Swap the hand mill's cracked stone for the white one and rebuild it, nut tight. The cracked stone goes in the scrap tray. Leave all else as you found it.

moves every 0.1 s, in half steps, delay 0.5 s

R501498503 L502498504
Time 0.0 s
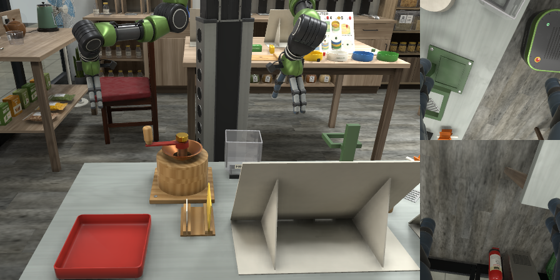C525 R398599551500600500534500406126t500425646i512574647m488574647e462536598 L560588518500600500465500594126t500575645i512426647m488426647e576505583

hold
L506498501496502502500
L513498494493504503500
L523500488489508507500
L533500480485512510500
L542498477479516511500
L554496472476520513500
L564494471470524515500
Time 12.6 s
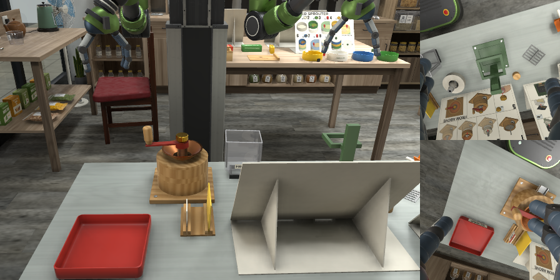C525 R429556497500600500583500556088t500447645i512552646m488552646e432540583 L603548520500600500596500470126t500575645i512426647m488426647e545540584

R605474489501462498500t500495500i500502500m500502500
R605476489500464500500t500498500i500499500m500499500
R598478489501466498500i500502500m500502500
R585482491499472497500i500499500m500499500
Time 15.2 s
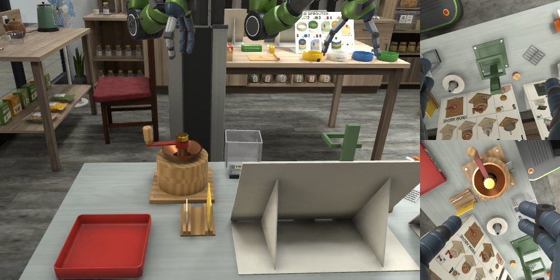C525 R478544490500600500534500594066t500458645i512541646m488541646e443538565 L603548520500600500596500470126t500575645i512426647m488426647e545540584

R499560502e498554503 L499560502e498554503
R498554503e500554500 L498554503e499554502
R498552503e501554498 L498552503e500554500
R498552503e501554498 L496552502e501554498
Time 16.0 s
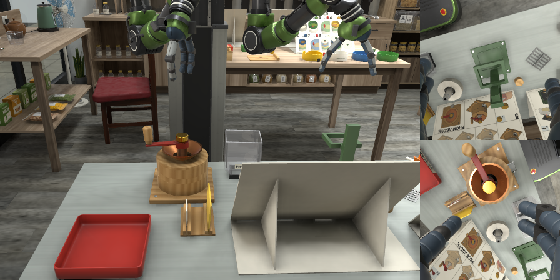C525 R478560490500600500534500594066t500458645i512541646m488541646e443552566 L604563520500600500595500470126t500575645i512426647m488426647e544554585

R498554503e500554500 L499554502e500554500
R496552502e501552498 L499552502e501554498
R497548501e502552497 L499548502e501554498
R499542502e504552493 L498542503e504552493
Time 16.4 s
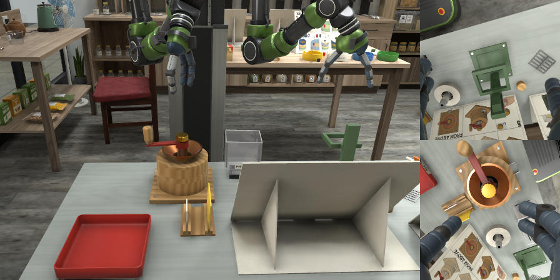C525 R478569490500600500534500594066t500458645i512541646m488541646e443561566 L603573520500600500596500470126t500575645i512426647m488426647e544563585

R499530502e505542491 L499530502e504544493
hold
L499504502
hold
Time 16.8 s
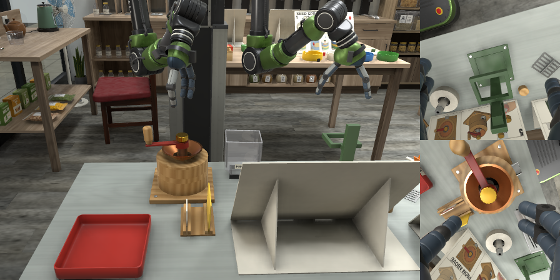C525 R478578490500600500534500594066t500458645i512541646m488541646e443570566 L603582520500600500596500470126t500575645i512426647m488426647e544572585

hold
R499508502501504498500t500501500
R501518498501510498500
R501530498501518498500t500506500i500495500m500495500
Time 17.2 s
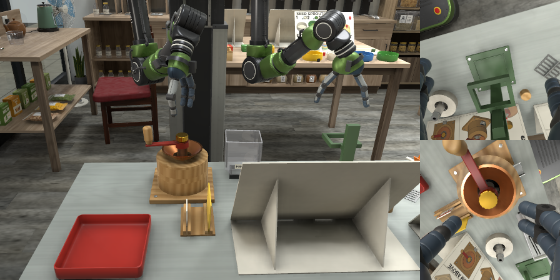C525 R478584490500600500534500594066t500458645i512541646m488541646e444578565 L603588520500600500596500470126t500575645i512426647m488426647e545580584

R502538497500524500500t500503500i500497500m500497500
R501544498500526500500t500507500i500495500m500495500
R501544498500524500500t500515498i500488499m500488499
R499546497500522500500t500504500i500497500m500497500
R499546497500518500500t500508499i500493499m500493499
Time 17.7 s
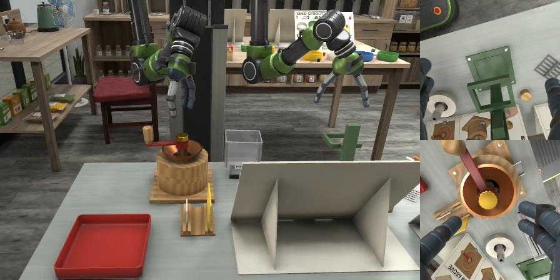C525 R478585490500600500536500593066t500458645i512541646m488541646e443578565 L603588520500600500596500470126t500575645i512426647m488426647e545580584

R498546499500516500500t500494501i500503500m500503500
R499544502500514500500t500496501i500502501m500502501
R500540504500512500500i500503501m500503501
R500534504
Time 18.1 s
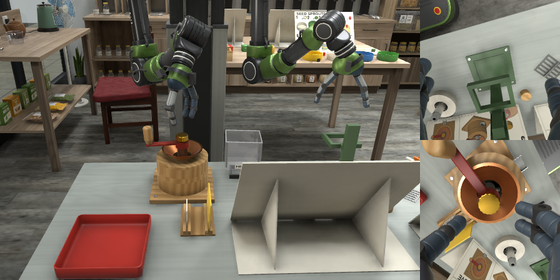C525 R479592489501600500549499587052t500466645i512535646m488535646e443578566 L603588520500600500596500470126t500575645i512426647m488426647e545580584

R498528503500506500500
R496520502
hold
hold
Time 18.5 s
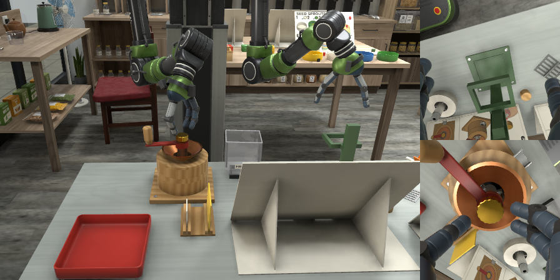C525 R479600489500600501558499582048t500468645i512532646m488532646e442578567 L603588520500600500596500470126t500575645i512426647m488426647e545580584

R499500502
hold
hold
Rt500505500i500495500m500495500
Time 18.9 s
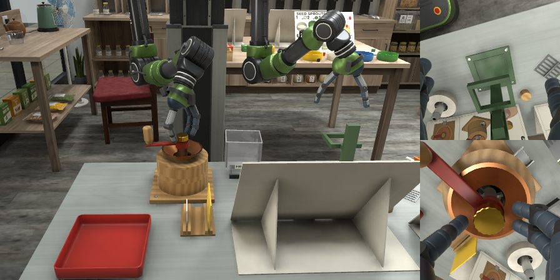C525 R479606489500600501561499579051t500466646i512534647m488534647e442579568 L603588520500600500596500470126t500575645i512426647m488426647e545580584

hold
Rt500505500i500495500m500495500
Rt500505500i500495500m500495500
Rt500505500i500494500m500495500
Rt500505500i500494500m500494500
Rt500502500i500495500m500495500
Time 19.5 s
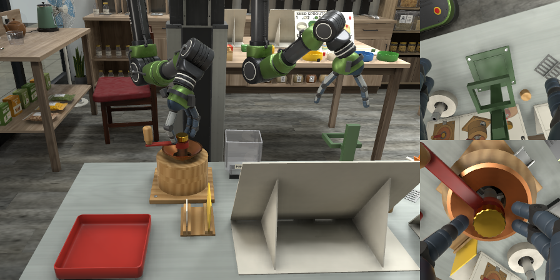C525 R479606489500600501561499579047t500468646i512532647m488532647e441579569 L603588520500600500596500470126t500575645i512426647m488426647e545580584

Rt500500499i500494500m500494500
Ri500494500m500494500
Ri500494500m500494500
Rt500513496i500492497m500492497
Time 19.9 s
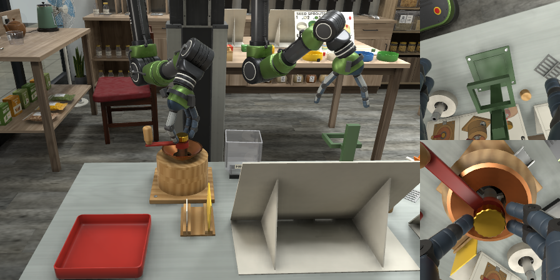C525 R479606489500600501561499579035t500473646i512526647m488526647e441579569 L603588520500600500596500470126t500575645i512426647m488426647e545580584

Rt500525491i500484493m500484493
Rt500534484i500477489m500477489
Rt500532485
Ri500477490m500476490
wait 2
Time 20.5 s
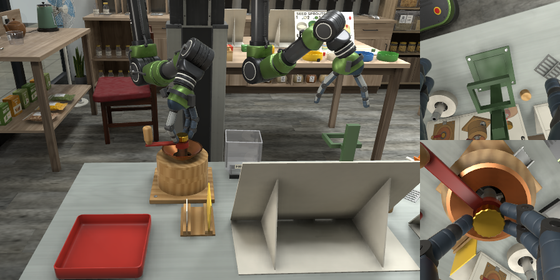C525 R479606489500600501561499579029t500473645i512519647m488520647e441579569 L603588520500600500596500470126t500575645i512426647m488426647e545580584

R499498502498498499500
R499498502498492499500
R498498503498486499500
R498498503500482500500
R498498503500478500500
R499498502499478502500
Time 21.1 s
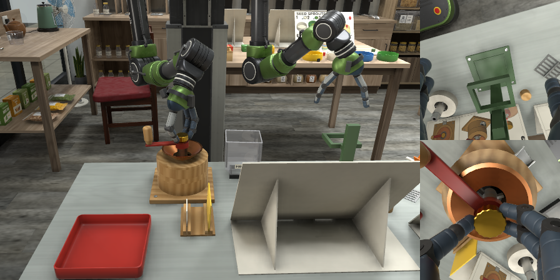C525 R479606489500600501561499579026t500476644i512519646m488520646e441579569 L603588520500600500596500470126t500575645i512426647m488426647e545580584

R499498502497476501500
R496498502497476501500
R496498502500480500500
R496498502500484500500t500529487i500476490
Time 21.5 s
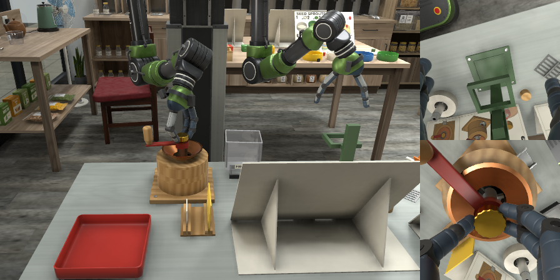C525 R479606489501600501555499583025t500477644i512519646m488519646e440579570 L603588520500600500596500470126t500575645i512426647m488426647e545580584

R496498502500488500500
R496498502500490500500
R496498502500490500500
R496498502499490502500
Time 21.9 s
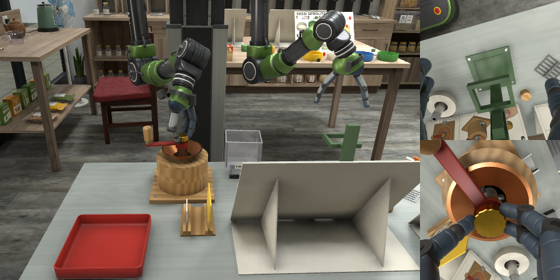C525 R479606489501600500544499590025t500477644i512519646m488519646e439579571 L603588520500600500596500470126t500575645i512426647m488426647e545580584

R496498502497490501500
R496498502498490499500
R496498502500490500500
R496498502500490500500
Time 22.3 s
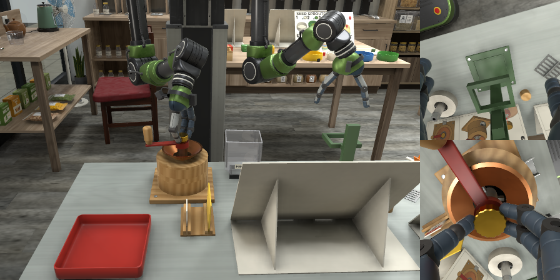C525 R479606489501600501538499593025t500477644i512519646m488519646e439579572 L604588520500600500596500470126t500575645i512426647m488426647e545580584

R497498501499490502500
R497496501500490500500
R497498501500486500500
R497498501498480499500
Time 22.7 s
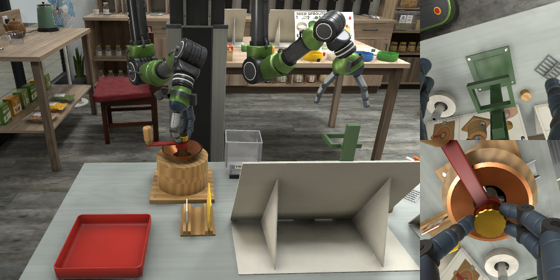C525 R479606489501600500533499594025t500477644i512519646m488519646e438579573 L604588520500600500596500470126t500575645i512426647m488426647e545580584

R496498502497476501500
R496498502497476501500
R497498501500476500500
R497498501500476500500
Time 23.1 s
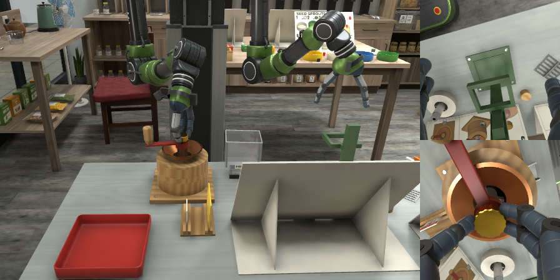C525 R479606489500600501529499596025t500477644i512519646m488519646e438579573 L603588520500600500596500470126t500575645i512426647m488426647e545580584

R497498501498474499500
R496498502498476499500t500529488i500476489m500476489
R496498502498476499500
R496496502500478500500
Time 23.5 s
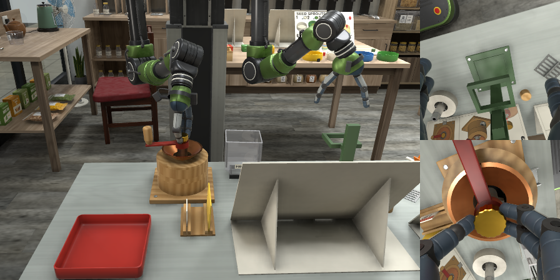C525 R479606489500600500517499598025t500477644i512519646m488519646e437580574 L603588520500600500596500470126t500575645i512426647m488426647e545580584

R497496501500482500500
hold
hold
hold
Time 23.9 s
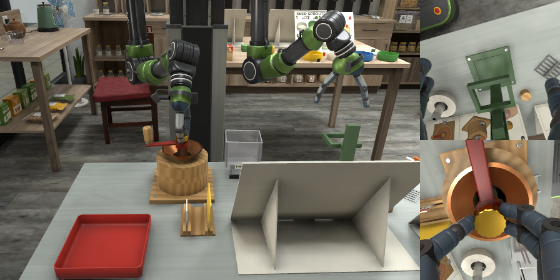C525 R479606489501600501503499600025t500477644i512519646m488519646e436580575 L603588520500600500596500470126t500575645i512426647m488426647e545580584

hold
Rt500525489i500481492m500481492
Rt500519493i500485495m500485495
Rt500516495i500488496m500488496
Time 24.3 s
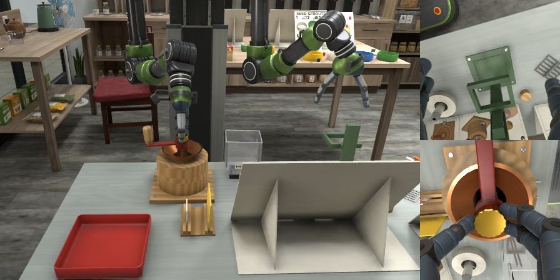C525 R479606489501600501493499600025t500477644i512519646m488519646e435580576 L603588520500600500596500470126t500575645i512426647m488426647e545580584

R498498503t500513496i500490497m500490497
Rt500511497i500491497m500491497
Rt500510497i500492497m500492497
Rt500509498i500493498m500493498
R499498502
Rt500508498i500494498m500494498
hold
Rt500508498
hold
Rt500507498i500494498m500494498
hold
hold
hold
Rm500495498
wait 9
Rt500503499i500497499m500497499
Rt500501500i500499500m500499500
Rt500498500i500502500m500502500
Rt500497500i500503500m500503500
Rt500496500i500504500m500504500
hold
Rt500499500i500505500m500504500
hold
Rm500503500
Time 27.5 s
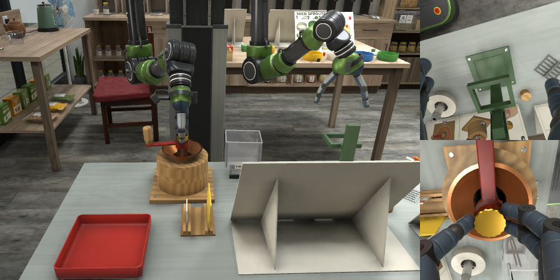C525 R479606489501600501492499600029t500475645i512521647m488521647e435580576 L603588520500600500596500470126t500575645i512426647m488426647e545580584

Rt500500501
hold
hold
hold
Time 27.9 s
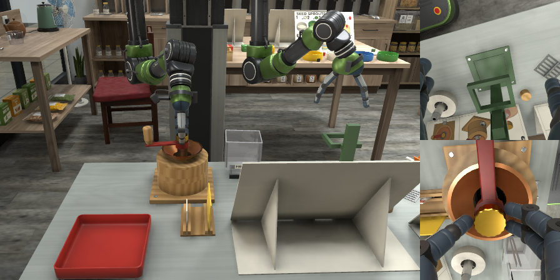C525 R479606489501600501492499600037t500471645i512525647m488525647e435580576 L603588520500600500596500470126t500575645i512426647m488426647e545580584

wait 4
R499500502500514500500
R499500502500538500500
R499500502500562500500
R499498502500574500500
R500498500500578500500
R500498500499578502500
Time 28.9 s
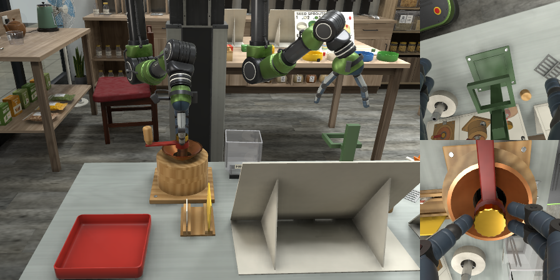C525 R479606489501600501493499600040t500471646i512528647m488528647e435580576 L603588520500600500596500470126t500575645i512426647m488426647e545580584

R499498502499564502500
R499498502499540502500
hold
hold
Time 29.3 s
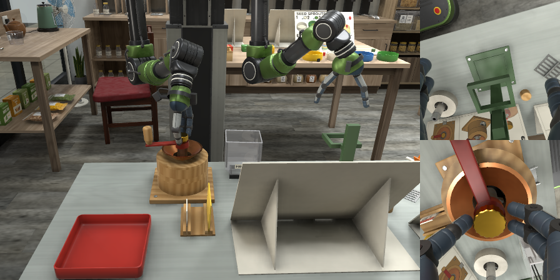C525 R479606489501600501527499596040t500471646i512528647m488528647e437580574 L603588520500600500596500470126t500575645i512426647m488426647e545580584

hold
hold
hold
hold
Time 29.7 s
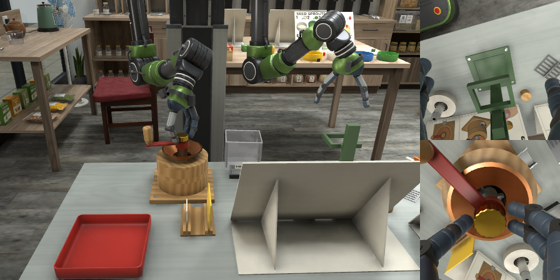C525 R479606489501600500557500582040t500471646i512528647m488528647e440579570 L603588520500600500596500470126t500575645i512426647m488426647e545580584

Rt500506500i500495500m500495500
hold
Rt500506500i500495500m500495500
Rt500501499i500495500m500495500
Ri500495500m500495500
Rt500502499i500499500m500499500
Rt500507499i500498499m500498499
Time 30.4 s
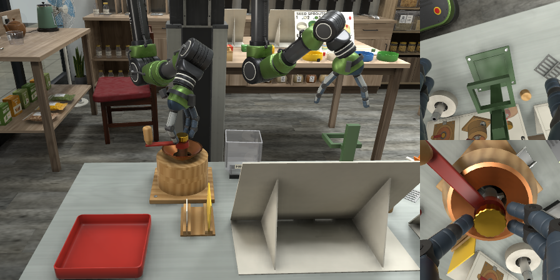C525 R479606489501600500558500581036t500474646i512526647m488526647e441579569 L603588520500600500596500470126t500575645i512426647m488426647e545580584

Rt500510497i500496498m500496498
Rt500511497i500494498m500495498
R499498502
hold
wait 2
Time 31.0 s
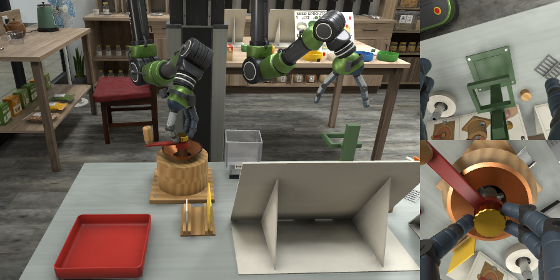C525 R479606489501600500558500581031t500475646i512522647m488522647e441579569 L603588520500600500596500470126t500575645i512426647m488426647e545580584

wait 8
R499498502
hold
hold
hold
hold
R499498502500494500500
R499498502500482500500
R499498502500470500500
R499498502500462500500
R499498502500460500500
R499498502498460499500
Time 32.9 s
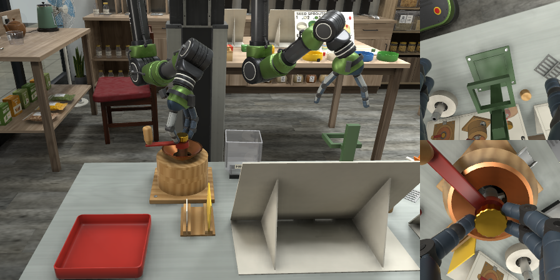C525 R479606489501600500558499581029t500476645i512522646m488522646e441579569 L603588520500600500596500470126t500575645i512426647m488426647e545580584

R498498503498462499500
R498498503499462497500
R499498502500460500500
R499498502500468500500
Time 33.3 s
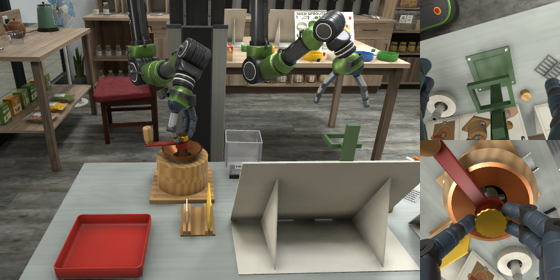C525 R479606489500600501546499589028t500477645i512522646m488522646e440579571 L603588520500600500596500470126t500575645i512426647m488426647e545580584

R499498502500480500500
hold
hold
hold
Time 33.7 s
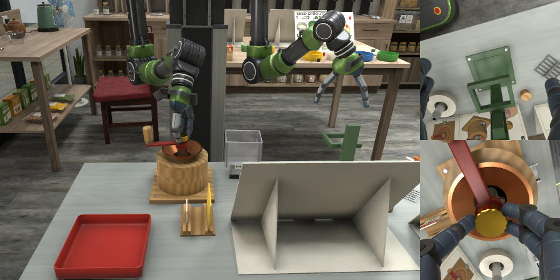C525 R479606489501600501524499597028t500477645i512522646m488522646e438579573 L603588520500600500596500470126t500575645i512426647m488426647e545580584

Rt500506498i500496499m500496499
Rt500502500i500498500m500499500
Rt500499500i500501500m500501500
Rt500498500i500502500m500502500
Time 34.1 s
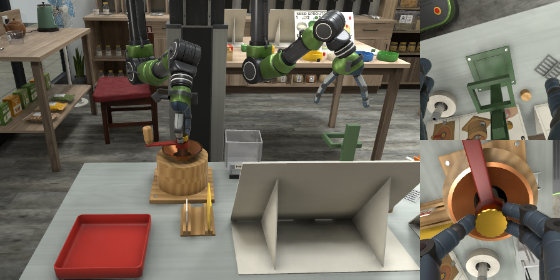C525 R479606489500600501510499599028t500477645i512522646m488522646e437580574 L603588520500600500596500470126t500575645i512426647m488426647e545580584

Rt500497500i500503500m500503500
R499500502t500496500i500504500m500504500
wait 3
Ri500501500m500501500
hold
hold
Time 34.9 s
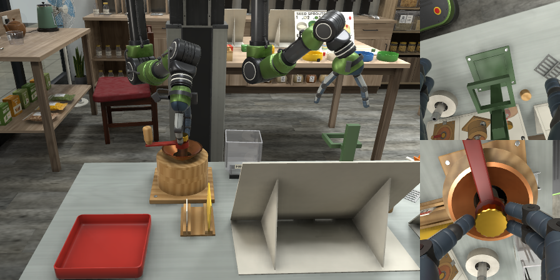C525 R479606489501600501510499599036t500473646i512526647m488526647e437580574 L603588520500600500596500470126t500575645i512426647m488426647e545580584

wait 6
R499498502
hold
hold
hold
hold
hold
R498498503500514500500
R498498503500538500500
R498498503500562500500
R499498502500560500500
R499500502500540500500
R500498500
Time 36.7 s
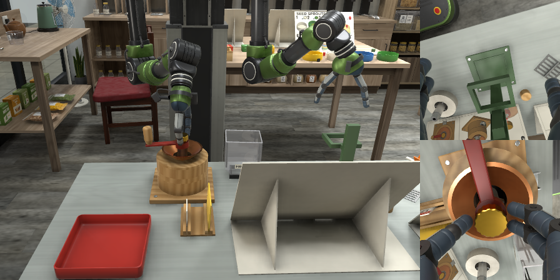C525 R479606489501600501510499599040t500471646i512528647m488528647e437580574 L603588520500600500596500470126t500575645i512426647m488426647e545580584

hold
hold
hold
hold
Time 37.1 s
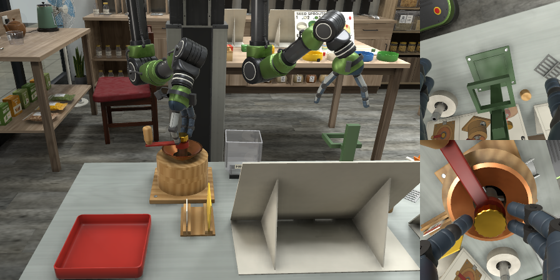C525 R479606489501600501540499592040t500471646i512528647m488528647e439579572 L603588520500600500596500470126t500575645i512426647m488426647e545580584

hold
Rt500505500i500494500m500495500
hold
Rt500505500m500495500
Rt500505500i500494500m500495500
Rt500501500i500494500m500495500
Ri500499500m500495500
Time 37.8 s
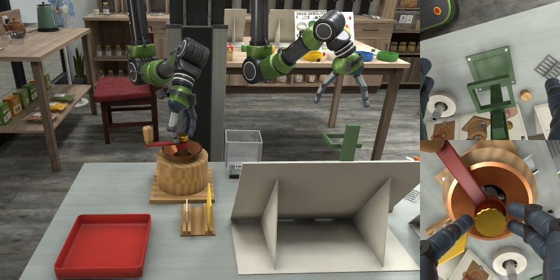C525 R479606489501600501544499590040t500471646i512528647m488528647e439579571 L603588520500600500596500470126t500575645i512426647m488426647e545580584

Rt500504499i500497499m500498500
R499500502t500508498i500495498m500496499
Rt500510497i500493498m500495498
hold
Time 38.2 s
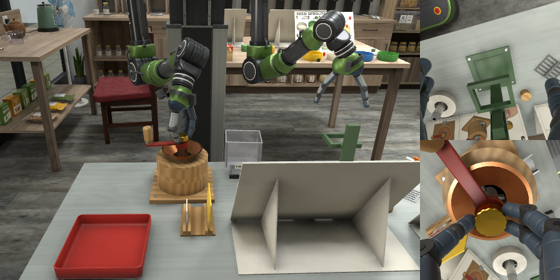C525 R479606489501600501544499590029t500476646i512522647m488522647e439579571 L603588520500600500596500470126t500575645i512426647m488426647e545580584

Rt500510497i500493498m500494498
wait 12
R498498503500486500500
R498498503500460500500
R498500503500438500500
R499498502500440500500
R499498502498462499500
R499498502498482499500
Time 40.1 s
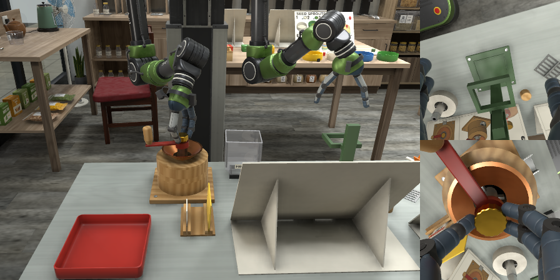C525 R479606489501600501543499590027t500477646i512521647m488521647e439579571 L603588520500600500596500470126t500575645i512426647m488426647e545580584

hold
hold
hold
Rt500507498i500495498m500496499
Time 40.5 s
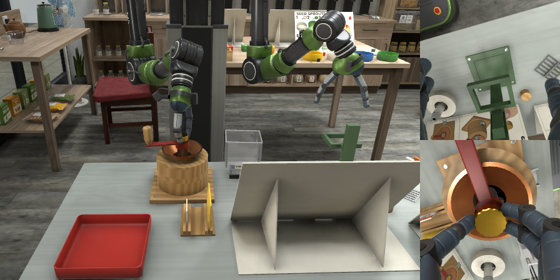C525 R479606489500600502515498599027t500477646i512521647m488521647e437580573 L603588520500600500596500470126t500575645i512426647m488426647e545580584

Rt500502500i500498500m500499500
Rt500499500i500501500m500501500
Rt500498500i500502500m500502500
Rt500497500i500503500m500503500
Rt500496500i500504500m500504500
Rt500495500i500505500m500505500
Rt500497500
hold
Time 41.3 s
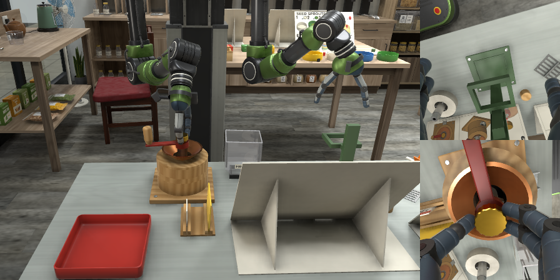C525 R479606489501600501510499599031t500475646i512523647m488522647e437580574 L603588520500600500596500470126t500575645i512426647m488426647e545580584

hold
hold
hold
hold
hold
